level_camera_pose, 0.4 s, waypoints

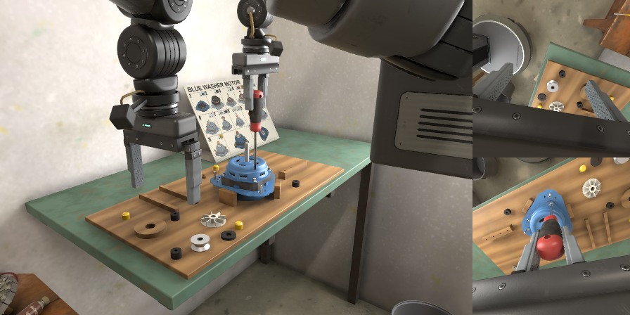R 45 152 856, -1 100 1, -76 0 -65, 31. L -118 225 522, 0 100 0, -84 0 54, 110. Base. Camera 430, 0 32 95, 100 1 0
R511538464499600501424500435031 L471556381500600500416500554110 B500500500

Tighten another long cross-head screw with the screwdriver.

R511543464499600501425500434000
